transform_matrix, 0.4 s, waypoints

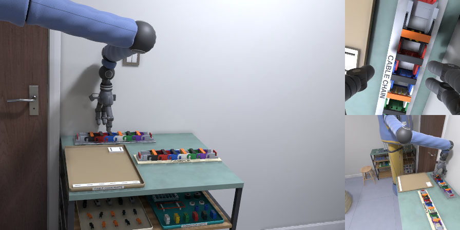R 771 -184 93, 1 0 -100, 50 87 1, 84, tips 0 -57 177, 15 49 178, -15 50 178. Base. Camera -618 -1371 717, 83 48 -29, 52 -85 10
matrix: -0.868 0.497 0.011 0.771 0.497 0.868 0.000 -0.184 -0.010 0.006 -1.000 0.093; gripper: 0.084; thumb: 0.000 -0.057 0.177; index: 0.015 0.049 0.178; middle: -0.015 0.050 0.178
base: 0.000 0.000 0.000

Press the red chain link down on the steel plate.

matrix: -0.767 0.642 0.004 0.763 0.642 0.767 0.001 -0.162 -0.002 0.003 -1.000 0.063; gripper: 0.071; thumb: 0.000 -0.047 0.176; index: 0.015 0.044 0.178; middle: -0.015 0.045 0.178
